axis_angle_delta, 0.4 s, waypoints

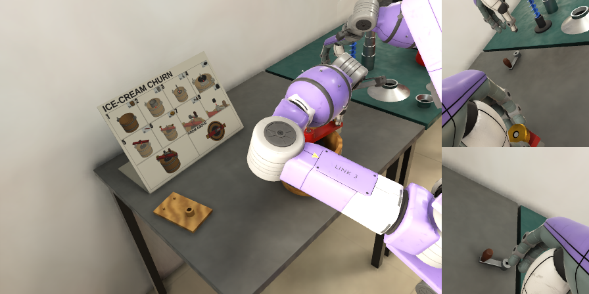R 661 -270 961, 0 0 -100, 97 -26 0, 47, tips 15 16 124, 24 77 125, 7 78 125, -10 40 66. L 496 -60 942, 0 0 -100, -80 60 0, 19, tips 17 -31 124, 24 -64 125, 6 -65 125, -10 -43 56. Base. Camera -19 678 1557, 66 -44 -61, -64 -76 -14

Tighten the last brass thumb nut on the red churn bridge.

right position: 0.0 0.0 0.0; gripper: 4.7; thumb: 0.0 0.0 0.0; index: 0.0 0.0 0.0; middle: 0.0 0.0 0.0; ring: 0.0 0.0 0.0
left rotation: 0.01 0.00 -1.00 5.6; gripper: 0.4; thumb: -0.1 -2.6 -1.1; index: -0.2 1.2 -0.4; middle: -0.1 1.2 -0.5; ring: 0.0 0.0 0.0
base: 0.0 0.0 0.0
